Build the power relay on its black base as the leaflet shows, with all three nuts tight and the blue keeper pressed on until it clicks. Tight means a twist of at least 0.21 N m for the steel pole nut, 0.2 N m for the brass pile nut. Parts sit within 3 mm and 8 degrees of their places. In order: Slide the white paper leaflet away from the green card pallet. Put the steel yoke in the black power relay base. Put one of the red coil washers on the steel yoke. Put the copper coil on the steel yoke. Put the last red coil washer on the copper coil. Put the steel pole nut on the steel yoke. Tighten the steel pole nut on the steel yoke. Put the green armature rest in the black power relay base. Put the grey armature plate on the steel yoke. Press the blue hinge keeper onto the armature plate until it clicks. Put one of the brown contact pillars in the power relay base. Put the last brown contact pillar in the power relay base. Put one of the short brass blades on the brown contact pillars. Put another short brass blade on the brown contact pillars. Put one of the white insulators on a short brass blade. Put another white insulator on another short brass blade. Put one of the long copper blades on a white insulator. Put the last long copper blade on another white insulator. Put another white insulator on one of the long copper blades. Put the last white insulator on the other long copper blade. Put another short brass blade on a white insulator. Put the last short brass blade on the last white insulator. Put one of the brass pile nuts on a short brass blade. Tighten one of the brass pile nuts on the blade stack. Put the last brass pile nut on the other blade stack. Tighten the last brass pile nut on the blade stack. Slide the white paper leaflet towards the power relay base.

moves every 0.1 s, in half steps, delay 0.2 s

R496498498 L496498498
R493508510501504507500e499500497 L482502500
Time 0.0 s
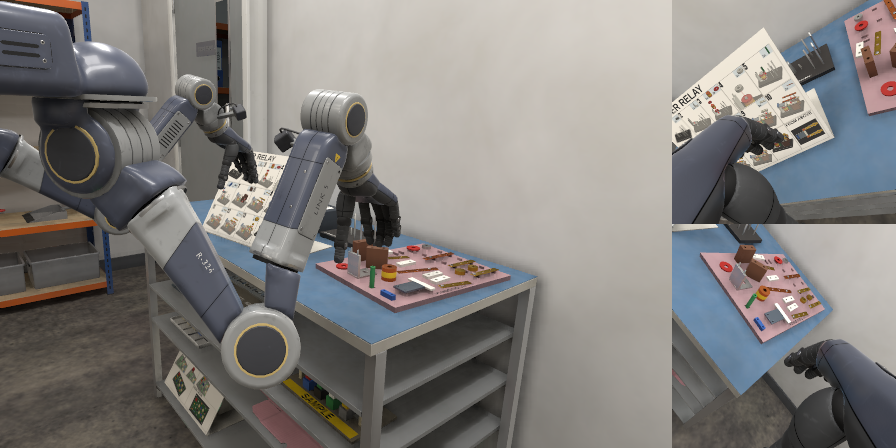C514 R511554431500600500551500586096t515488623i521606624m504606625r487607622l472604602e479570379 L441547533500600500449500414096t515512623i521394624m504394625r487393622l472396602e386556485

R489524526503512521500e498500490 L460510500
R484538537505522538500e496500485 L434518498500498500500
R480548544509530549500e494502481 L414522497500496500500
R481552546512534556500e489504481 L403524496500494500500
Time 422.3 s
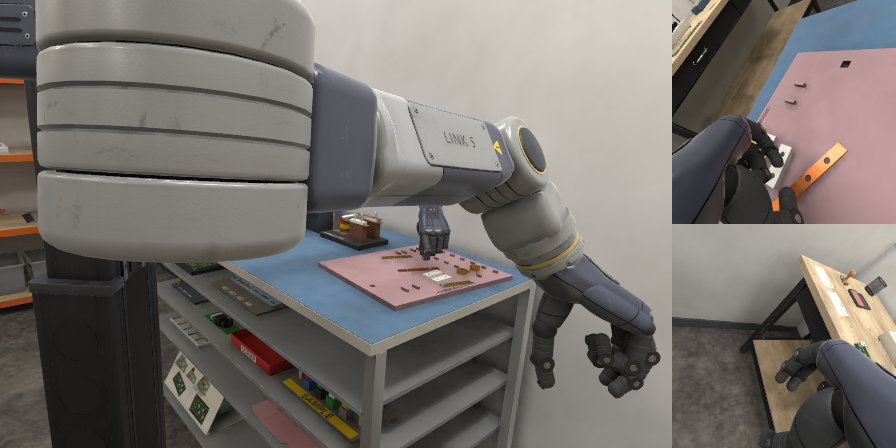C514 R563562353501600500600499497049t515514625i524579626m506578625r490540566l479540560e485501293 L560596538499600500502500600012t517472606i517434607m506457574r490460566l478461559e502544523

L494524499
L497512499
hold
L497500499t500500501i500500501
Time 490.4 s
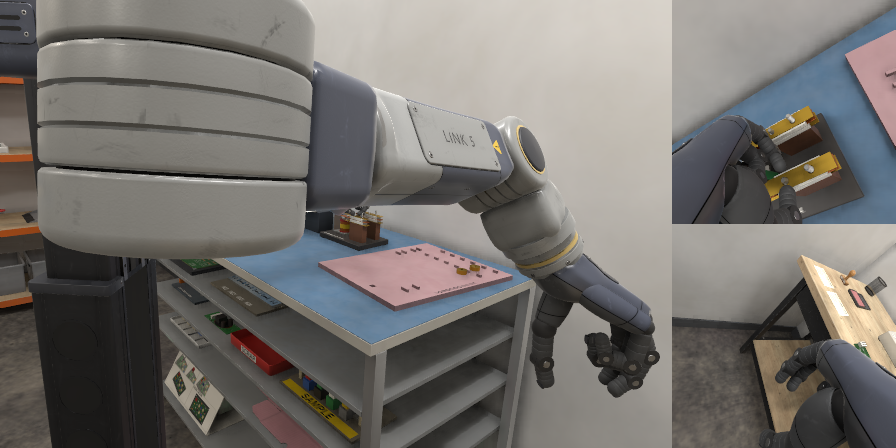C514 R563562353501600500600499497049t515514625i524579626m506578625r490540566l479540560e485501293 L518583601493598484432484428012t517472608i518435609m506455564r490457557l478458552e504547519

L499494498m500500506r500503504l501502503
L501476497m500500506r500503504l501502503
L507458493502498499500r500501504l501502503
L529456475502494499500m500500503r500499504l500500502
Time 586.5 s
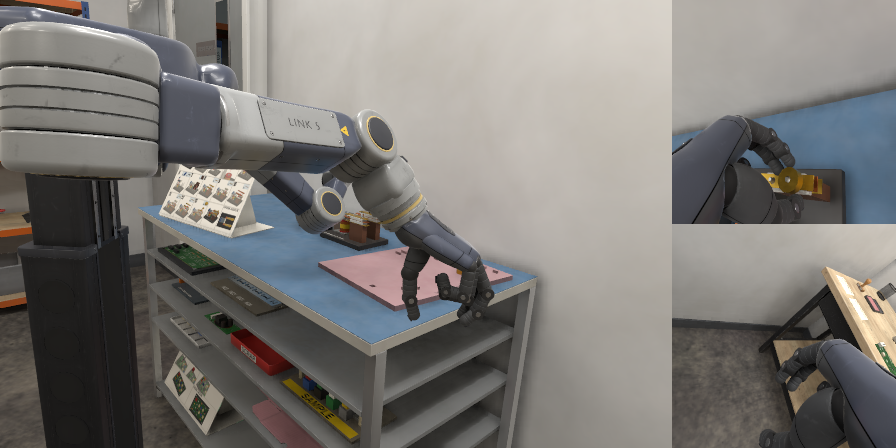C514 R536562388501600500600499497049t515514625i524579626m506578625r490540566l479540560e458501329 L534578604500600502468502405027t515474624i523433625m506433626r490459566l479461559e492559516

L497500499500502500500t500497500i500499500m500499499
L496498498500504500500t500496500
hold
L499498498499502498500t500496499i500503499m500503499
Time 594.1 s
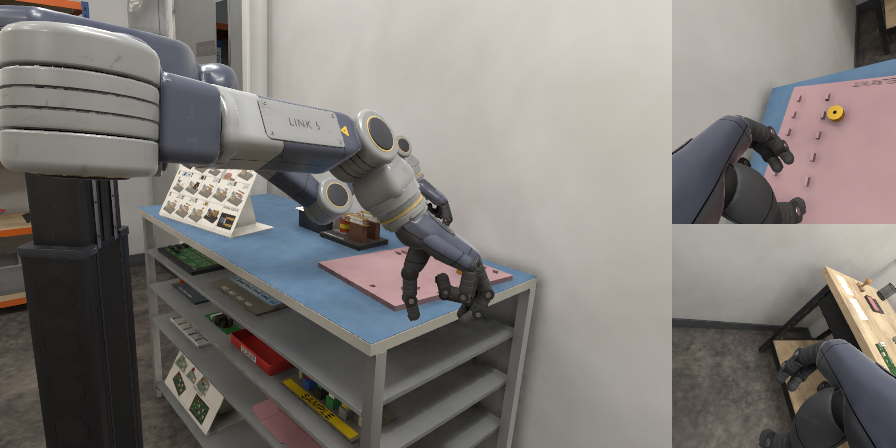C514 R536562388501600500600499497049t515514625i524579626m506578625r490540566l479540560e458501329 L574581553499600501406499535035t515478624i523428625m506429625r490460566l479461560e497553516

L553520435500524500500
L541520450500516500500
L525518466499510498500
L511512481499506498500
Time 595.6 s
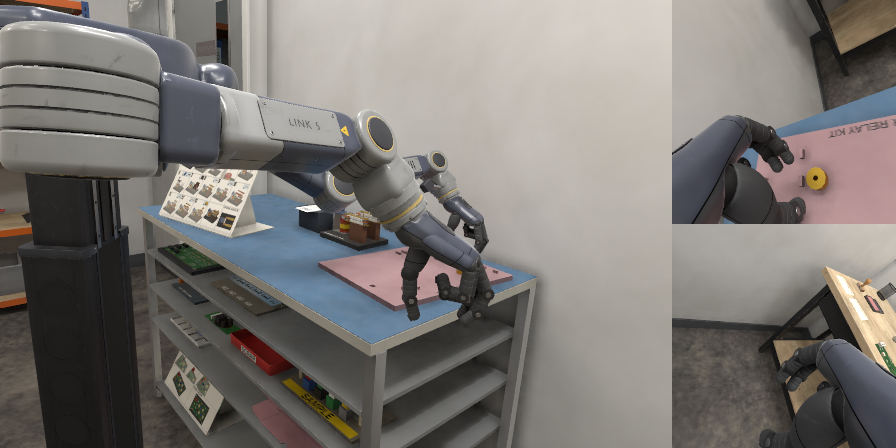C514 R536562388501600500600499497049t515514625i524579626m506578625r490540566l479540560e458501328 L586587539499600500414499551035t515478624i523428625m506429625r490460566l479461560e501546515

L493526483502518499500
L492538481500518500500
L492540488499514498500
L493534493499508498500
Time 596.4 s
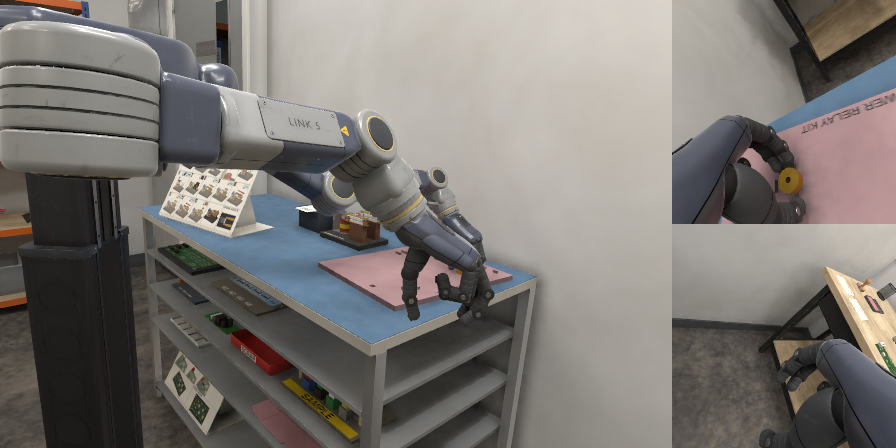C514 R536562388501600500600499497049t515514625i524579626m506578625r490540566l479540560e458501328 L584599535500600500422500562035t515478624i523428625m506429625r490460566l479461560e500549516

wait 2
L500498500t500495500i500504500m500504500
L501498502
Lt500495500m500504500
Lt500496500i500504500m500504500
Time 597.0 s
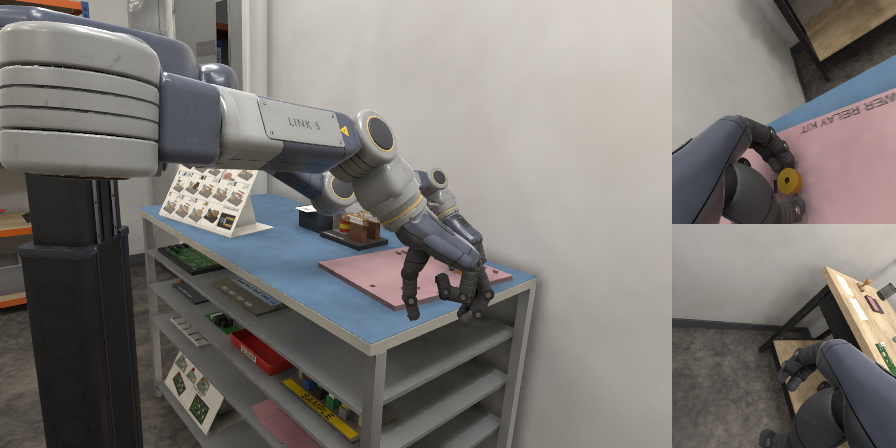C514 R536562388501600500600499497049t515514625i524579626m506578625r490540566l479540560e458501328 L585598535500600500422500562029t515475624i523431625m506431625r490460566l479461560e500548516

Lt500496500m500504500
L496498498t500496500i500503500m500504500
Lt500501500i500504500m500502500
Lm500499500
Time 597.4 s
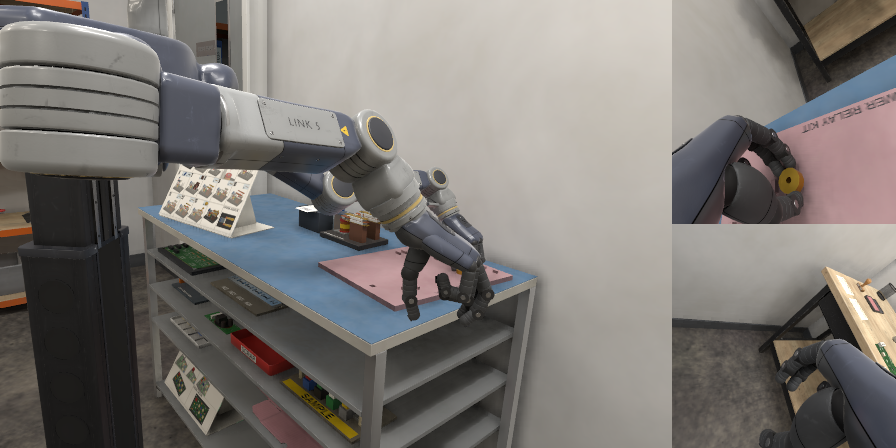C514 R536562388501600500600499497049t515514625i524579626m506578625r490540566l479540560e458501328 L585598535500600500422500562022t515472625i524435625m506435625r490460566l479461560e500548516

Lt500494499i500501500m500502499l500500499
Lt501487497i499501499m500504498r500500497l501500498
Lt501489498m500504499l501500497
Lt500493498r500500497
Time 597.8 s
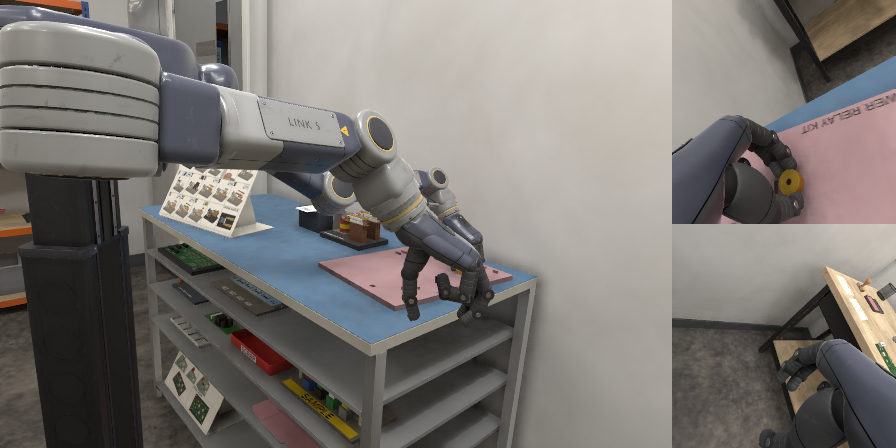C514 R536562388501600500600499497049t515514625i524579626m506578625r490540566l479540560e458501328 L585598535500600500422500562020t515470624i523435625m506435625r490460565l479461559e500548516

L498494501t500492498i500504499m500505498r500500497l501500497
L493476504500496500500m500506498r500500497
L488456511500488500500t500491498i500505499l501499497
L469450526500472500500t500490497m500506498r500500497e491522472
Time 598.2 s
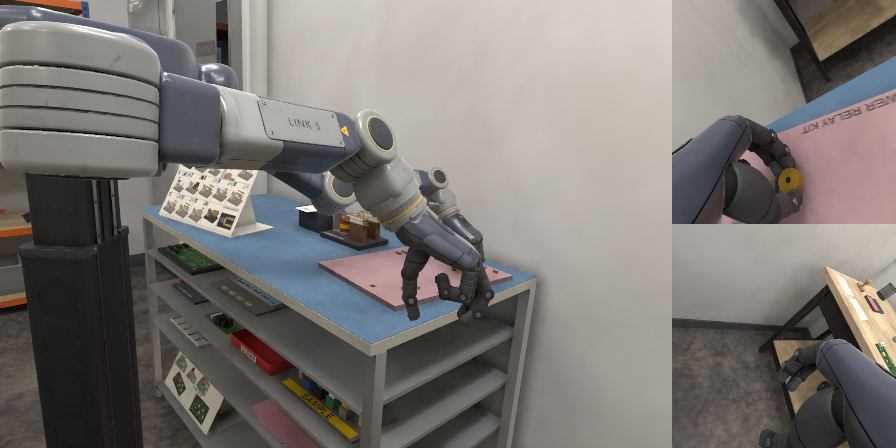C514 R536562388501600500600499497049t515514625i524579626m506578625r490540566l479540560e458501328 L585596535500600500421500561020t515470624i524435625m506435625r490460561l479461556e500548516

L448454545500456500500t501489497l500500498e482538466
L439464553498448501500t501488497i499505499m500507498r500499497l500500498
L439472553498444501500t501487496m500508497l500499498
L444478553501444502500i499506498
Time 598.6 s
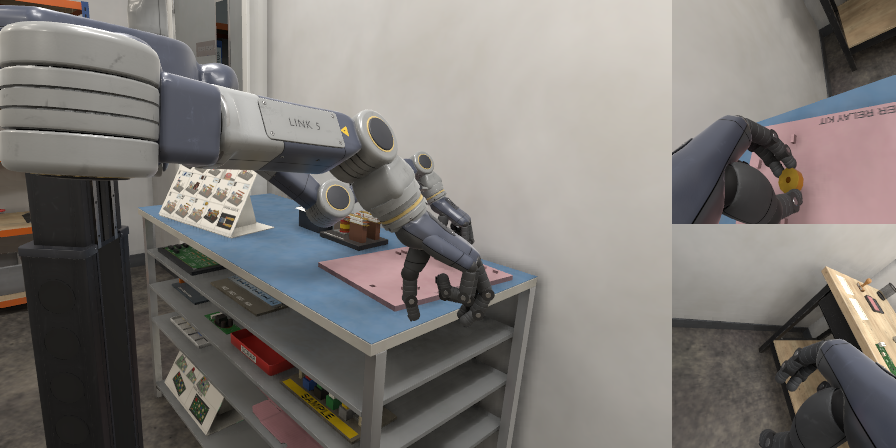C514 R535562388501600500600499497049t515514625i524579626m506578625r490540566l479540560e458501328 L575587544501600500407500536019t515470624i524435625m506435625r490460559l479461553e496556509

L447482550501444502500r499499499l500499499
L449482549498444501500
L449480546498444501500
L451480545501444502500i499505499r500498499l500499499
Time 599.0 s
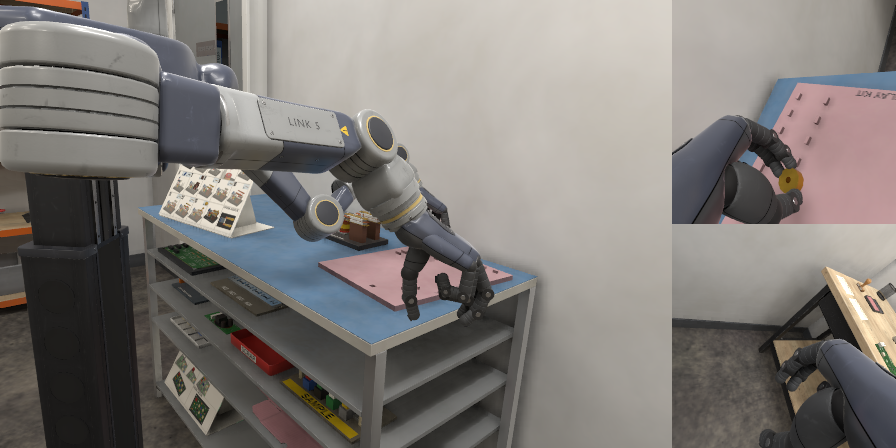C514 R536562388501600500600499497049t515514625i524579626m506578625r490540566l479540560e458501329 L564582555500600500400500493019t515470624i524436625m506436625r490459557l479459551e490563505

L451484542501444502500e493506483
L451484542500444500500
L453482544500444500500
L452482547501446502500
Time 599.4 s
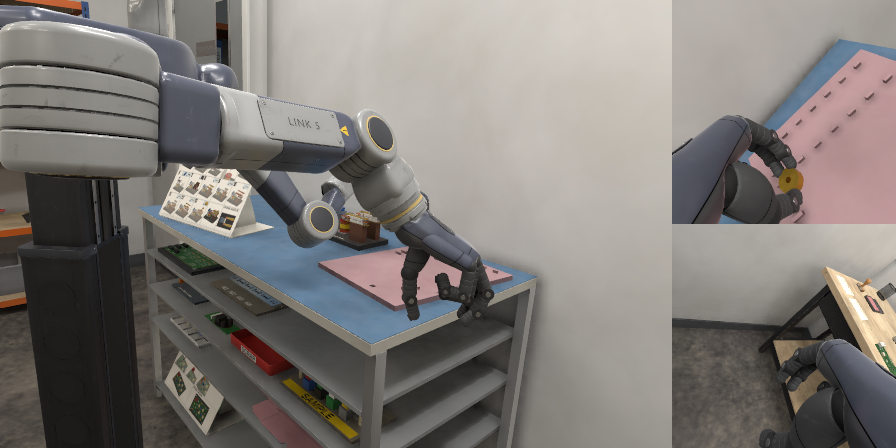C514 R536562388501600500600499497049t515514625i524579626m506578625r490540566l479540560e458501329 L553578565500600500413500451019t515469624i524436625m506436625r490457556l478458551e488565502

L449482549501446502500
L446482549500444500500
L444482550500444500500
L443480551501444502500
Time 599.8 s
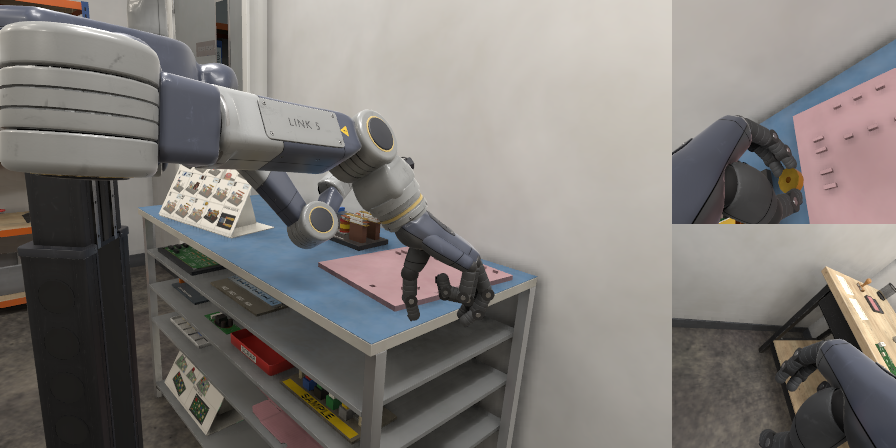C514 R536562388501600500600499497049t515514625i524579626m506578625r490540566l479540560e458501329 L542575575500600500441500419019t515469624i524436625m506436625r490457556l478458551e489564502

L441480552501446502500
L440482555500450500500
L440484555500454500500
L451490545500472500500
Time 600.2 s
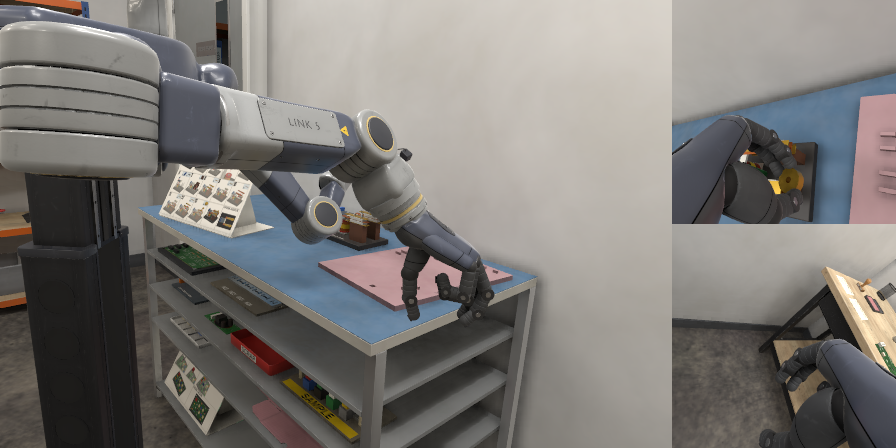C514 R536562388501600500600499497049t515514625i524579626m506578625r490540566l479540560e458501329 L530571587500600500479500402019t515469624i524436625m506436625r490457556l478458551e491562505

L464500532500490500500
L481500515
L493498504501500502500
hold
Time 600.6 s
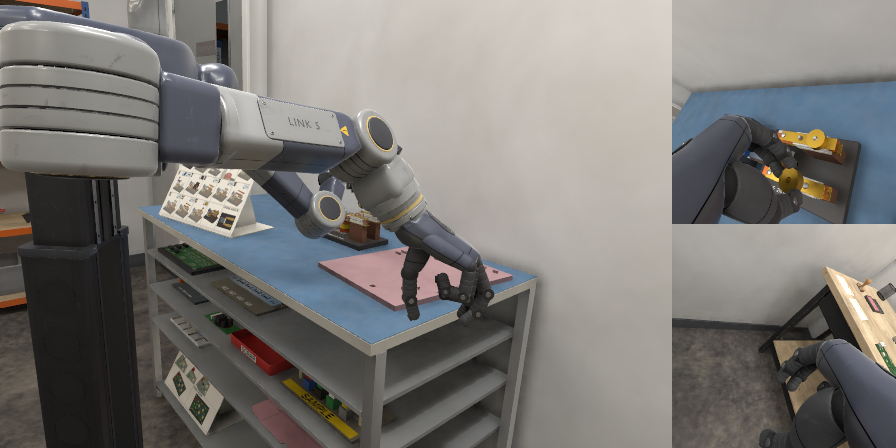C514 R535562388501600500600499497049t515514625i524579626m506578625r490540566l479540560e458501329 L522570595500600500492500400019t516469624i524436625m506436625r490457556l478458551e492560509

hold
hold
hold
L499510498509500496500e489516481
L502520496519500492500
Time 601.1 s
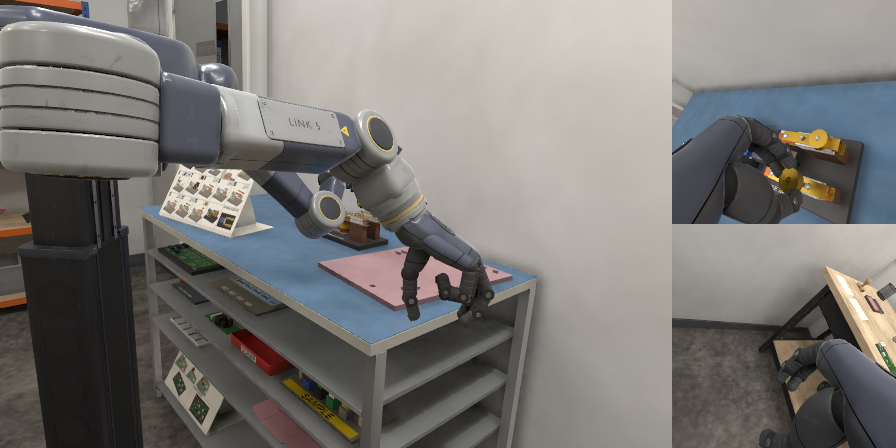C514 R536562388501600500600499497049t515514625i524579626m506578625r490540566l479540560e458501329 L522570595500600500492500400019t516469624i524436625m506436625r490457556l478458551e492560509

L499516496513500494500
L499508498
hold
hold
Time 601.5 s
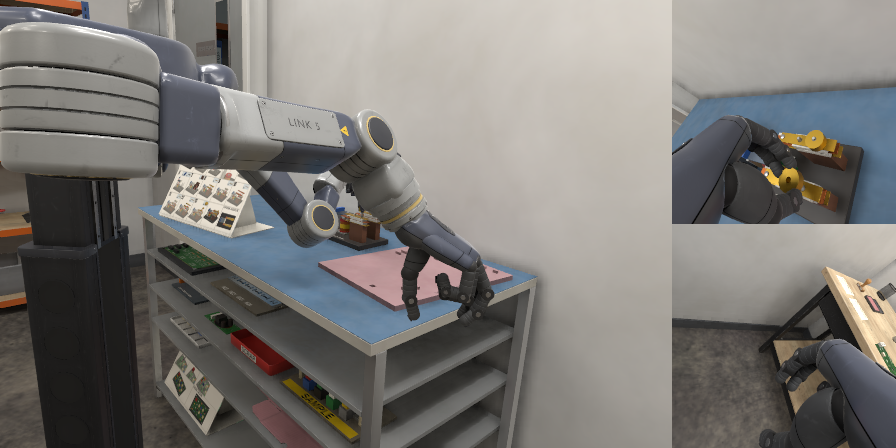C514 R536562388501600500600499497049t515514625i524579626m506578625r490540566l479540560e458501329 L523573594504600509492509401019t516469624i524436625m506436625r490457556l478458551e488565505

hold
L497498499
hold
L496500501494500499500
L495500503487500499500
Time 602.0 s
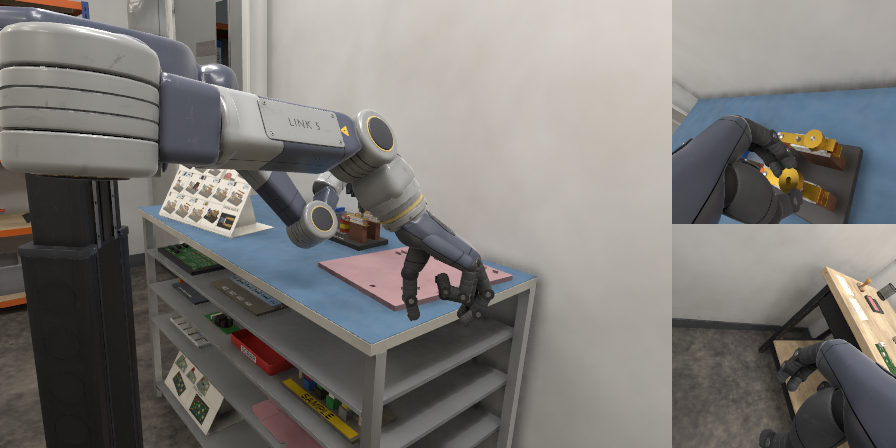C514 R536562388501600500600499497049t515514625i524579626m506578625r490540566l479540560e458501329 L523573594504600509492509401019t516469624i524436625m506436625r490457556l478458551e488565505

L496500505484500501500
L496500505484500501500
hold
L498498501497500499500
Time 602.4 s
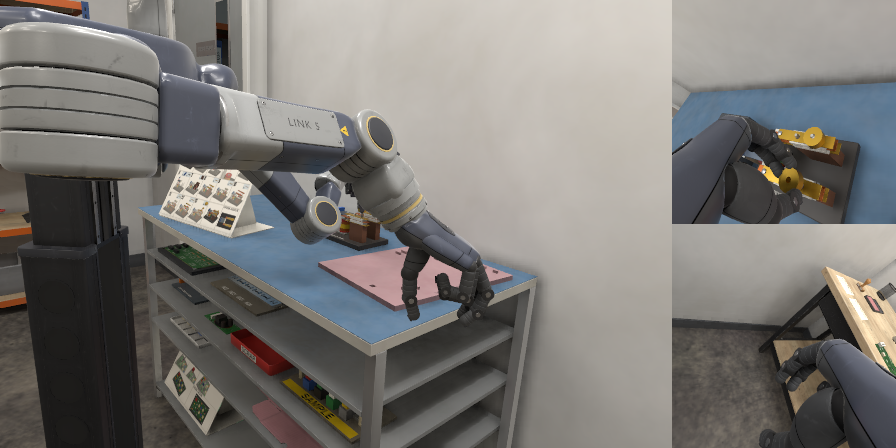C514 R536562388501600500600499497049t515514625i524579626m506578625r490540566l479540560e458501329 L522574595503600498492498400019t516469624i524436625m506436625r490457556l478458551e492561509

L497498499
hold
L497500499502500499500
L497500499509500499500
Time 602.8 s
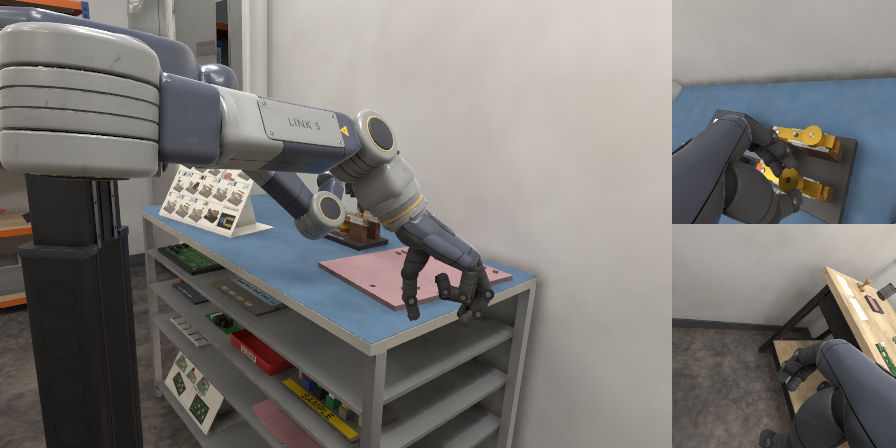C514 R536562388501600500600499497049t515514625i524579626m506578625r490540566l479540560e458501329 L522573595503600496492497400019t516469624i524436625m506436625r490457556l478458551e492561509

L497502499517500500500
L496502498522500500500
L498500497522500500500
hold
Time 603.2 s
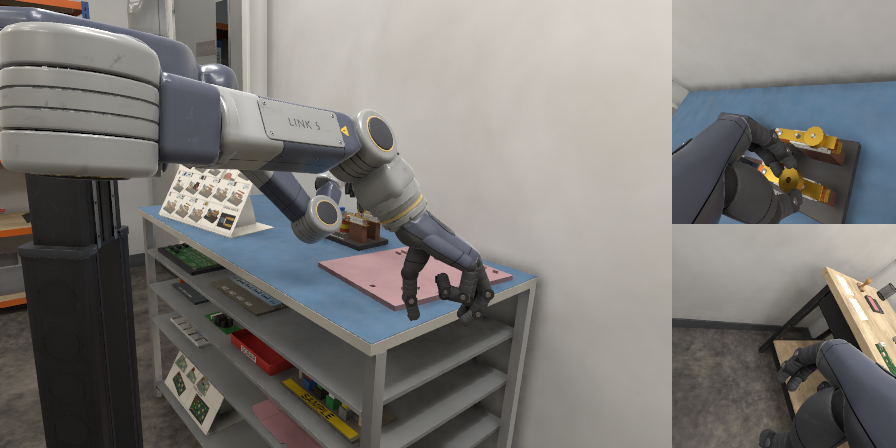C514 R536562388501600500600499497049t515514625i524579626m506578625r490540566l479540560e458501329 L522574595503600505492506400019t516469624i524436625m506436625r490457556l478458551e488565506

L497500499504500499500
hold
hold
L498498501492500498500
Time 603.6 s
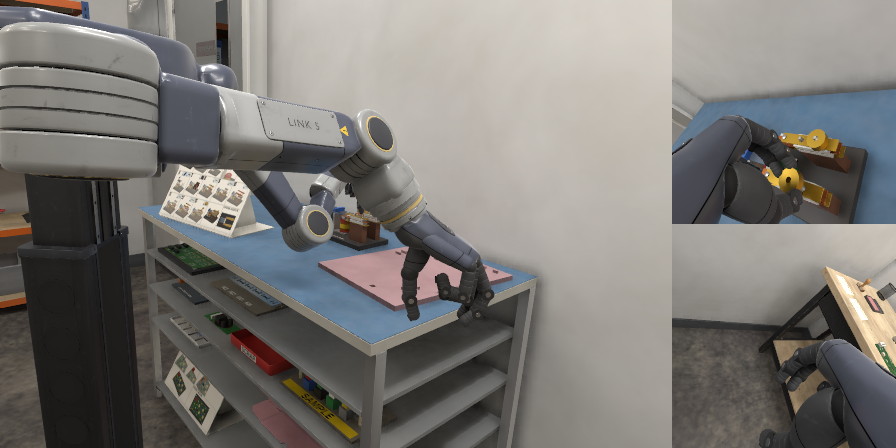C514 R536562388501600500600499497049t515514625i524579626m506578625r490540566l479540560e458501329 L522574595504599514492514401019t516469624i524436625m506436625r490457556l478458551e485568504

L498496501484500498500t501488497i499505499
L499496503482500498500
L500496500482500498500t501487496i499506498
Lm500506498
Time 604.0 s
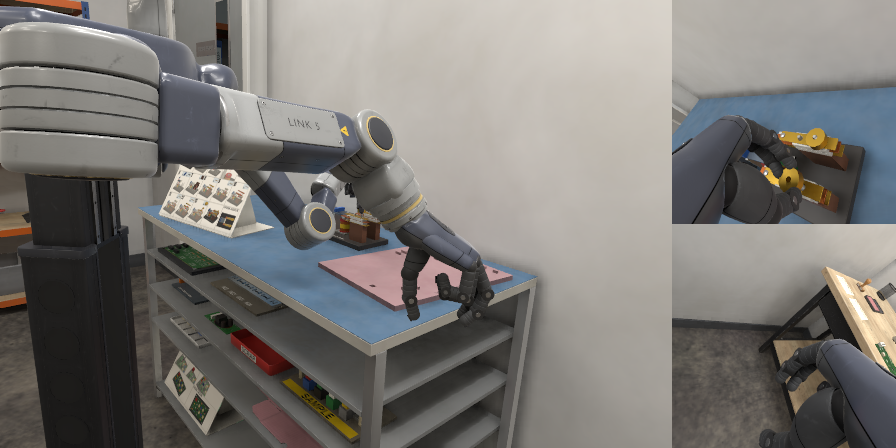C514 R536562388501600500600499497049t515514625i524579626m506578625r490540566l479540560e458501329 L522574595504600506492506400017t516468624i524436625m506437625r490457556l478458551e489564507

L498498501497500499500
L497498499
hold
hold
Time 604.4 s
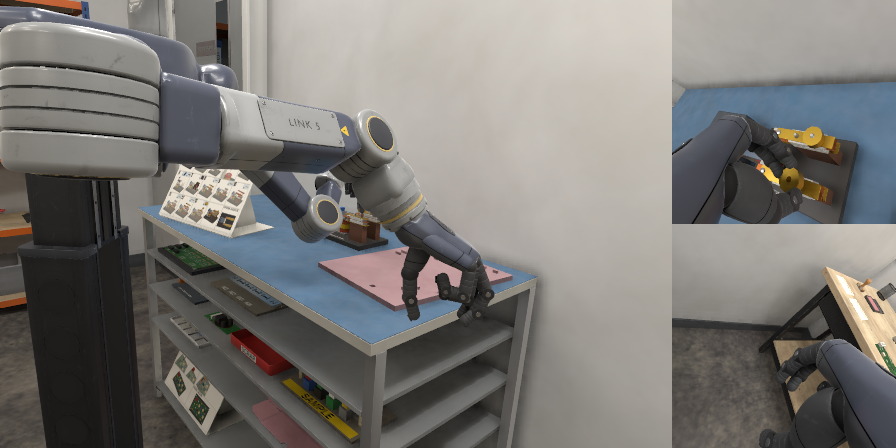C514 R536562388501600500600499497049t515514625i524579626m506578625r490540566l479540560e458501329 L522574595505600499492500400018t516469624i524435625m506436625r490457556l478458551e491562508

hold
L498500501503500501500
L499500498510500500500
L498500497514500500500
L499500498516500502500
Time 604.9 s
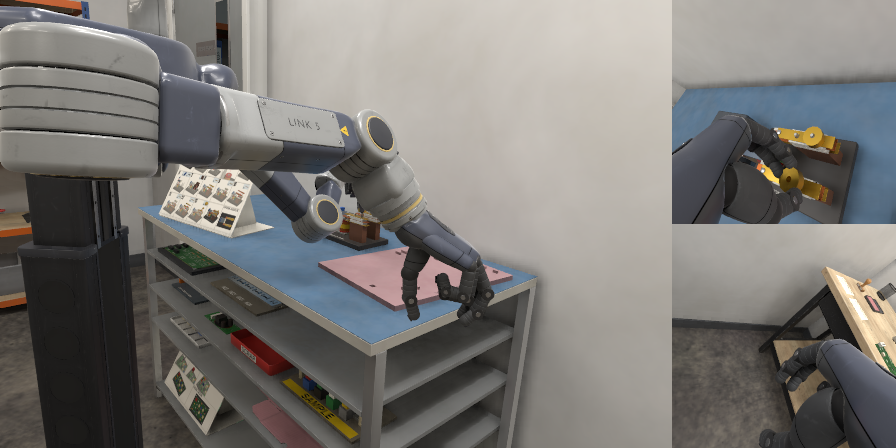C514 R536562388501600500600499497049t515514625i524579626m506578625r490540566l479540560e458501329 L522574595505600503492503400018t516469624i524435625m506436625r490457556l478458551e489564507

L499502498511500502500
L499506498
L497508502502500499500
L497510502
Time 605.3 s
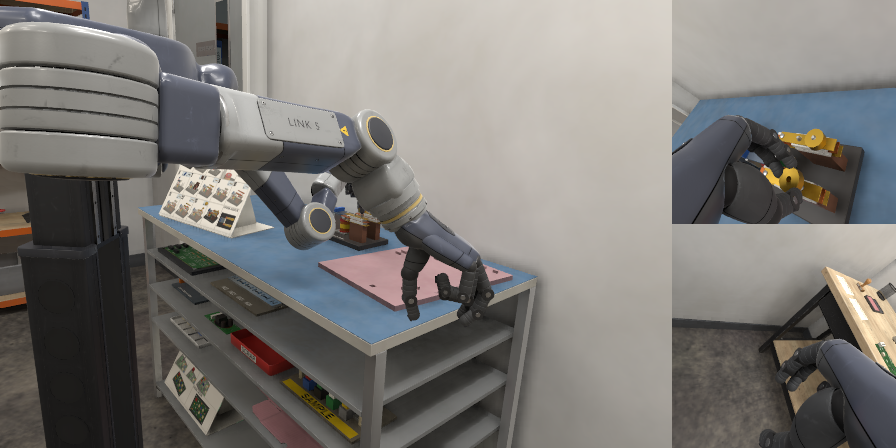C514 R535562388501600500600499497049t515514625i524579626m506578625r490540566l479540560e458501329 L523574594504599511492511401018t516469624i524435625m506436625r490457556l478458551e486567505

L498514501
L498498501
hold
hold
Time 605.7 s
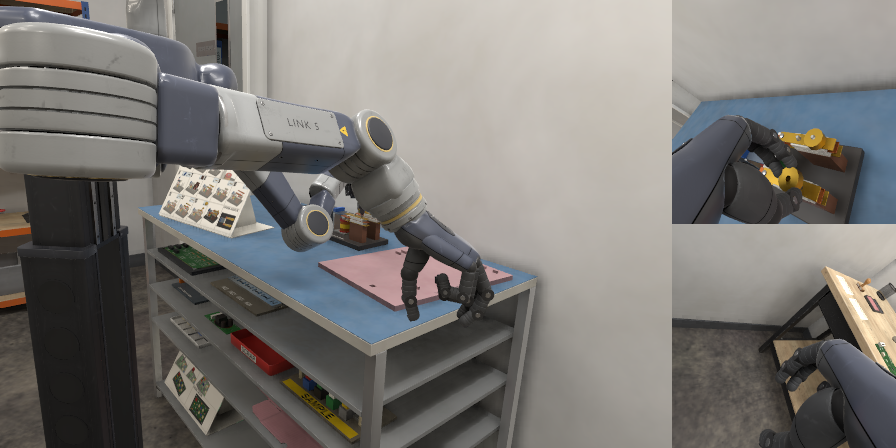C514 R535562388501600500600499497049t515514625i524579626m506578625r490540566l479540560e458501329 L523574594505599512492512401018t516468624i525435625m506436625r490457556l478458551e486567504

hold
hold
hold
L498496501
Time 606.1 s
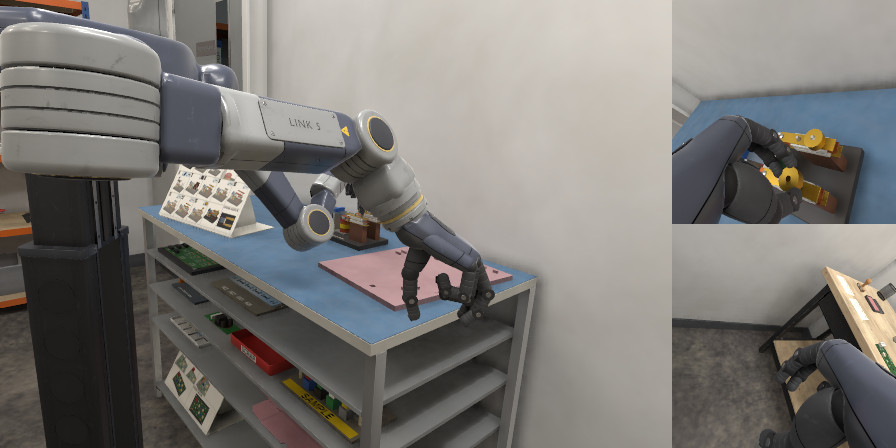C514 R536562388501600500600499497049t515514625i524579626m506578625r490540566l479540560e458501329 L523574595504599511492511401018t516468624i525435625m506436625r490457556l478458551e486567505

L498494501
L497494499
L497496499
hold
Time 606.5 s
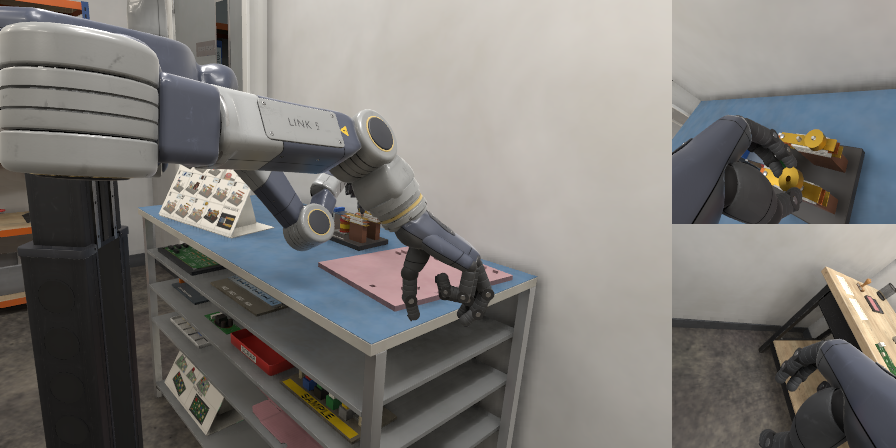C514 R536562388501600500600499497049t515514625i524579626m506578625r490540566l479540560e458501329 L523574595504599511492511401018t516468624i525435625m506436625r490457556l478458551e486567505

hold
hold
L497502499493500500500
L496506501488500501500
L496508501
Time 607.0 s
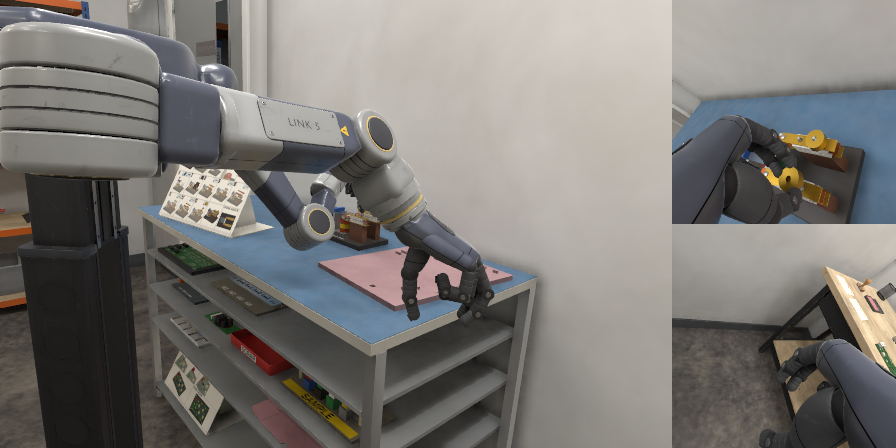C514 R536562388501600500600499497049t515514625i524579626m506578625r490540566l479540560e458501329 L523574594504599510492511401018t516468624i525435625m506436625r490457556l478458551e487566505

L497508502
L497506502
L496506501
L496508501
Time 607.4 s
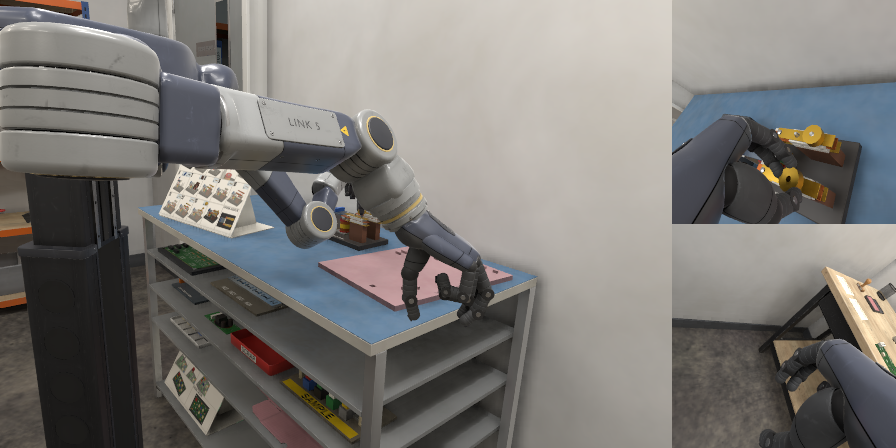C514 R536562388501600500600499497049t515514625i524579626m506578625r490540566l479540560e458501329 L522575594504600506492506400018t516468624i524435625m506436625r490457556l478458551e487566506

L498508501
L498508501
L497508502
hold
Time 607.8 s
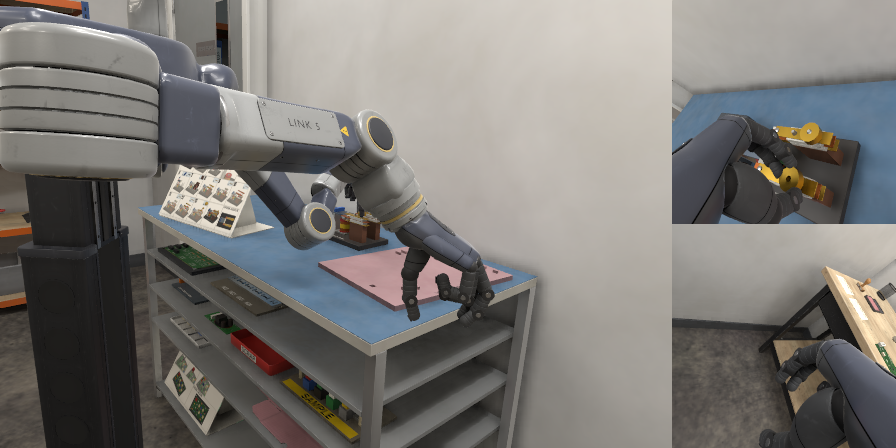C514 R536562388501600500600499497049t515514625i524579626m506578625r490540566l479540560e458501329 L522577594504600506492506401018t516469624i524435625m506436625r490457556l478458551e486567505

L498500501
L497500502
L497500502
hold
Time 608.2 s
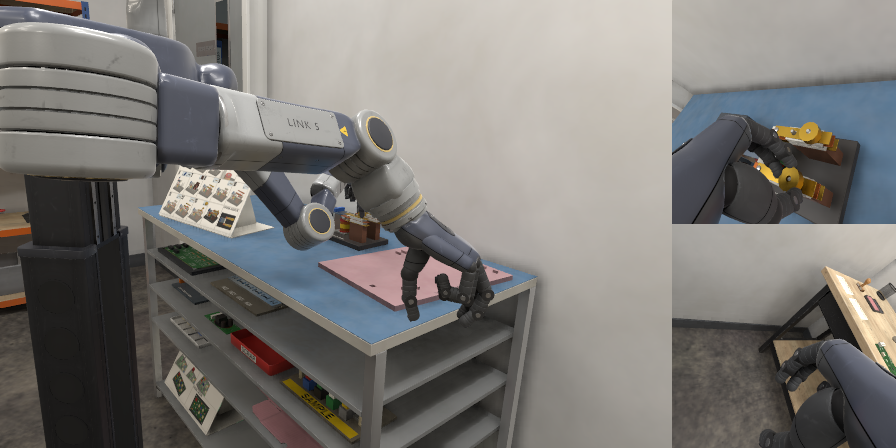C514 R536562388501600500600499497049t515514625i524579626m506578625r490540566l479540560e458501329 L522577594504600506492506401018t516469624i524435625m506436625r490457556l478458551e486567506

hold
hold
L498502504496540505500t500484495i498508498m500508497
L501504504492580510500t500481494i498510497m500510496
L501506504494594506500t500480493
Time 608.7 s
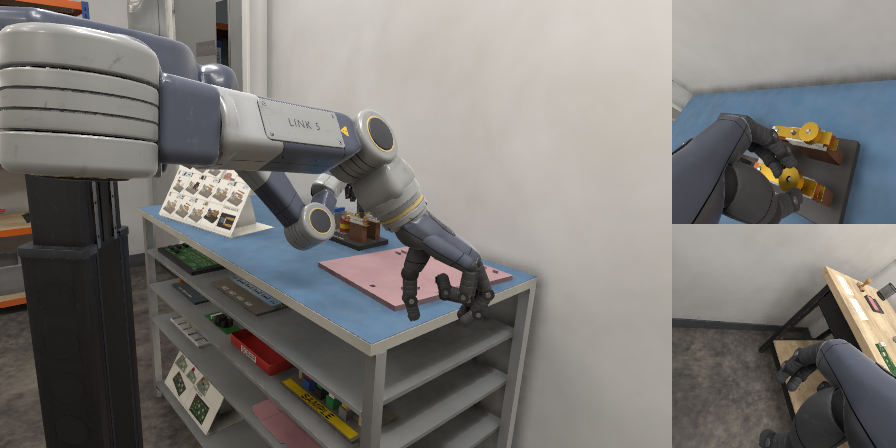C514 R536562388501600500600499497049t515514625i524579626m506578625r490540566l479540560e458501329 L522577594503600504480505402018t516469624i524435625m506436625r490457556l478458551e486567507

L499506503497598502500
L498504501500598500500m500509497
L498504501500596500500
L498504501499596498500
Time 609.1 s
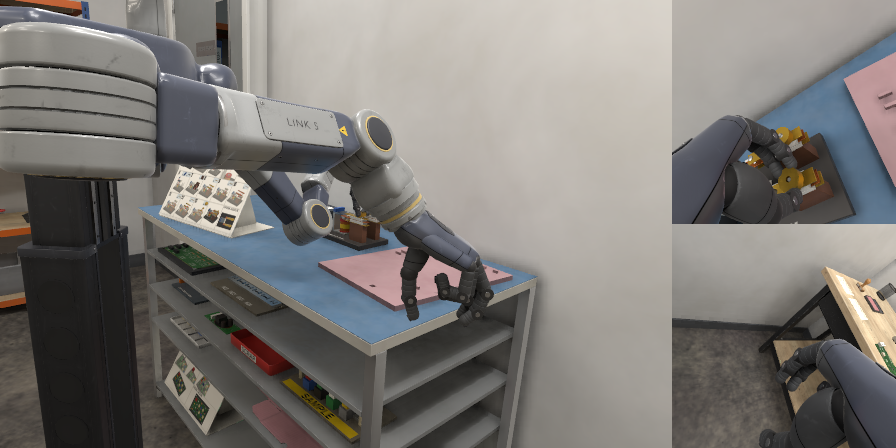C514 R535562388501600500600499497049t515514625i524579626m506578625r490540566l479540560e458501329 L522577595501600501420501440017t516469624i524436625m506437625r490457556l478458551e485566518

L498504501497598499500t500481494
L498504501498598501500e499458578
L498504501499590498500
L498504501499556498500t501482494i498508498m500508497
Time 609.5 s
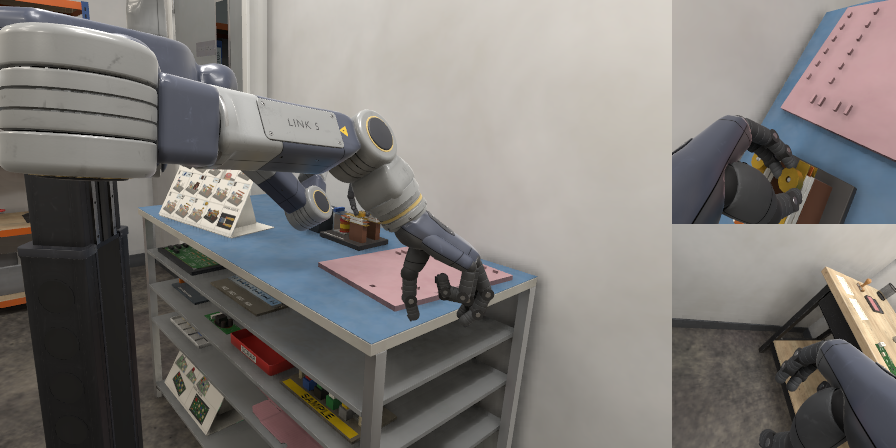C514 R535562388501600500600499497049t515514625i524579626m506578625r490540566l479540560e458501329 L522577595501600500402501517017t515469624i524436625m506437625r490457556l478458551e485559535

Lt501483494
L497502499500504500500t500484495m500507497
Li498508498
hold
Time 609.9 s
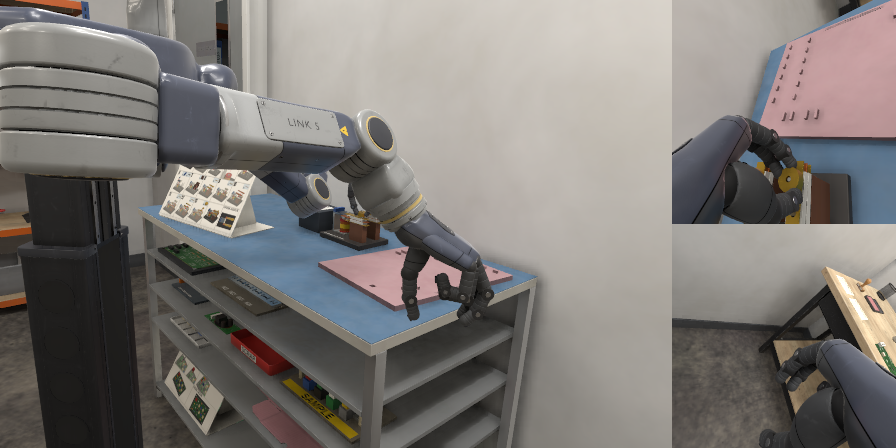C514 R535562388501600500600499497049t515514625i524579626m506578625r490540566l479540560e458501329 L522577595502600500406502533017t516469624i524436625m506437625r490457556l478458551e484556540

L498498501500500500500
hold
hold
L497500499
L497498499
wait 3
Lt500485496
L497502499500494500500t500493498i499504499m500504499
L499504498500482500500t500501500i500499500m500499500
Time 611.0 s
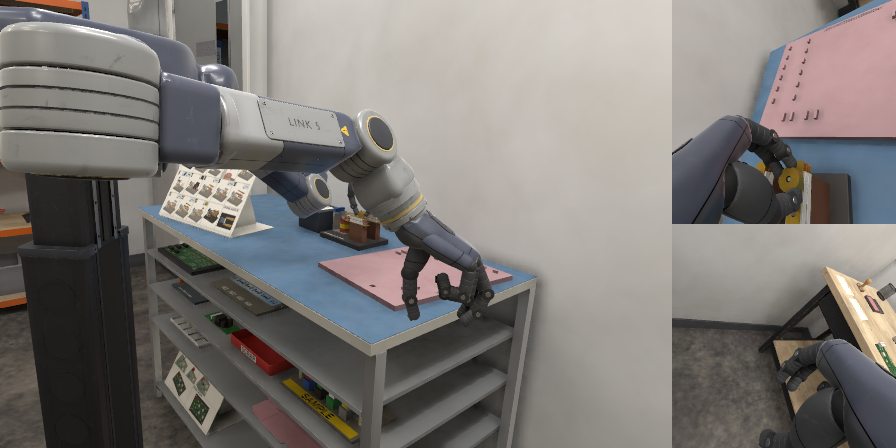C514 R536562388501600500600499497049t515514625i524579626m506578625r490540566l479540560e458501329 L522577595502600500406502534018t516469624i524435625m506436625r490457556l478458551e484556540

L499504498499444503500t500502500i500498500m500498500
L499504498498404501500t501502500i500497500m500497500
L501502497500386500500t501503500i500497500m500496500
L499498496500384500500t500506500i500496500m500495500r500501502l500501502e504536406
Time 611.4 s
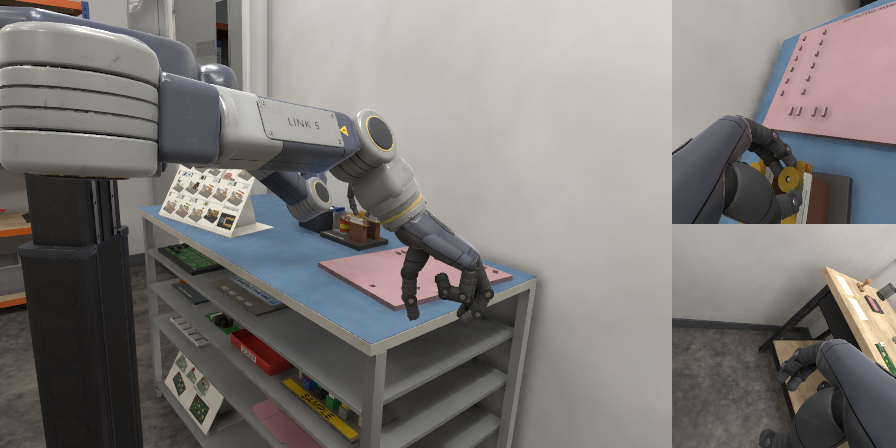C514 R535562388501600499600499497049t515514625i524579626m506578625r490540566l479540560e458501329 L522578595501600500400501503022t515471624i524433625m506435625r490457556l478458551e484562531

L499498496501384502500t500507500m500496500r500503504l500501503
L499500498501384502500t500505500i499498500r500502506l500502506
L500498500503384501500t500502500r500501504l501502505
L502498499503392501500r500500502l500500502
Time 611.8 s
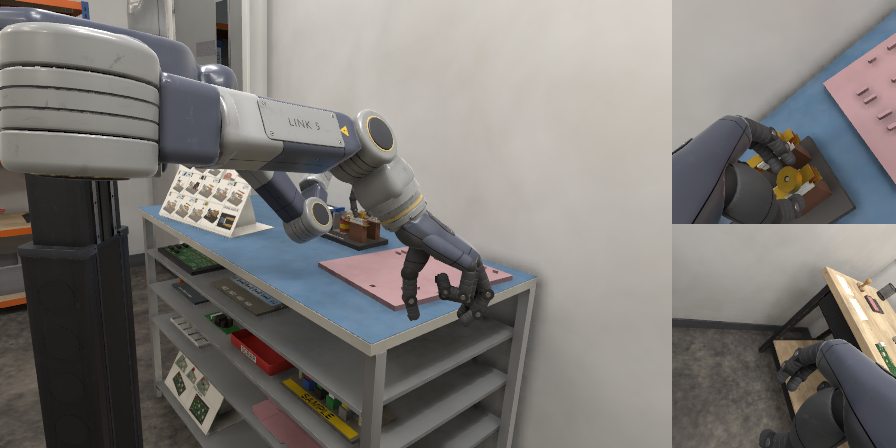C514 R536562388501600500600499497049t515514625i524579626m506578625r490540566l479540560e458501329 L522578595500600500435500424033t515477624i524430625m506430625r490459559l478459553e485567513

L502496499503434501500r500500502l500500502
L500498500501476502500r500500502l500500502
Ll501501503
Lr500500502l500500502
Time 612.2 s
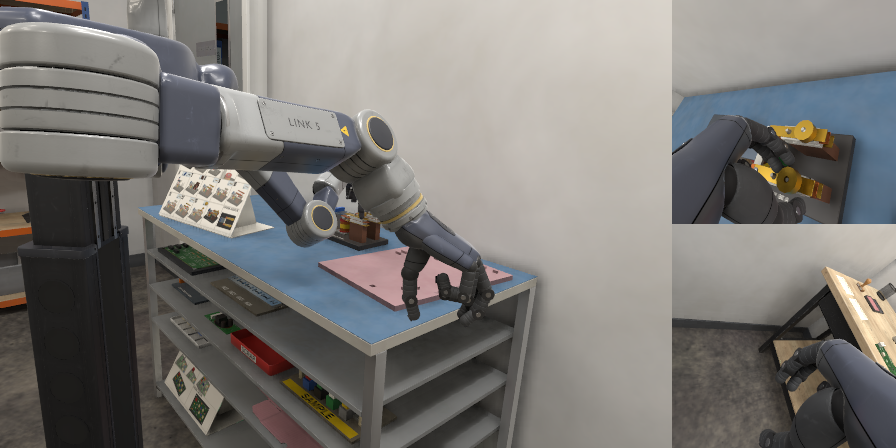C514 R536562388501600500600499497049t515514625i524579626m506578625r490540566l479540560e458501329 L523578595500600502492502400034t515478624i523429625m506429625r490460563l478460557e488565508

L498498501500502500500t500496500i500504500m500504500r500500502l500500501
L498498501500506500500t500495500i500505500l500500501
L499500498500510500500m500504500r500500501
L497500499500516500500t500496500i500505500m500505500
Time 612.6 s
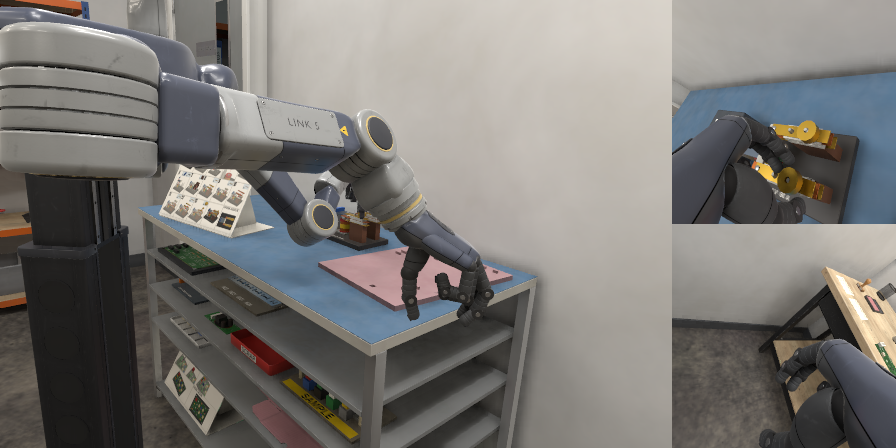C514 R535562388501600500600499497049t515514625i524579626m506578625r490540566l479540560e458501329 L523577595500600502491502400029t515475624i524432625m506432625r490460565l478461559e488565508

L497500499500528500500t500496500
L496500501499562498500t500496500
L497500499497594499500t500491497i499505498m500504498r500500499l501500499
L497500499500608500500t502477492i498511496m500511495r500500497l501500497e495496549
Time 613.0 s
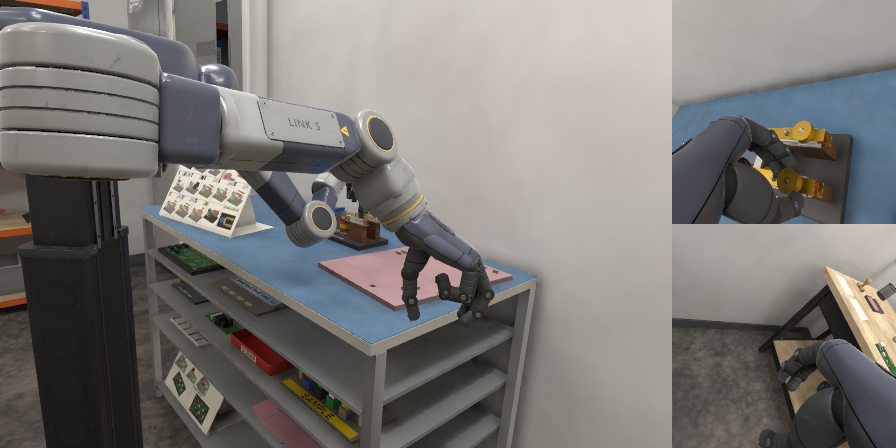C514 R536562388501600500600499497049t515514625i524579626m506578625r490540566l479540560e458501329 L523578595500600501464501407021t516471624i524435626m506435626r490460566l478461560e486567510

L497498502500610500500t503469487i498516494m500515493
L497498502499610498500t502471488i498515495r500500497
L497498502499612498500t502470487i498516494m499516493r500500497l501500497
L497498502499612498500t501471488i498514495m499515494
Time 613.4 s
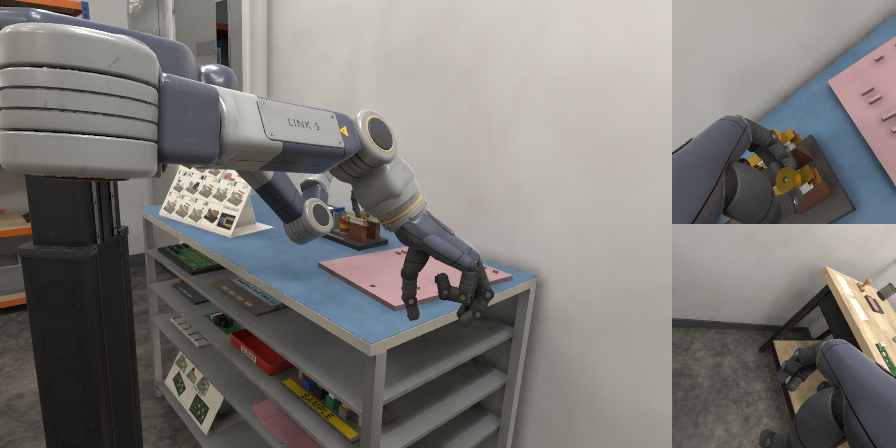C514 R535562388501600500600499497049t515514625i524579626m506578625r490540566l479540560e458501329 L522578595500600501411500454017t517469624i524437625m506436625r490460563l479461557e485564524

L497498502499604498500t500474490i498513496m499513495r500500497
L497496502499564498500t500477491i498511496m500512495r500500497l500500498
Lt499481493i498510497m500510496l500500498
Lt498485495i498508498m500508497r500499497
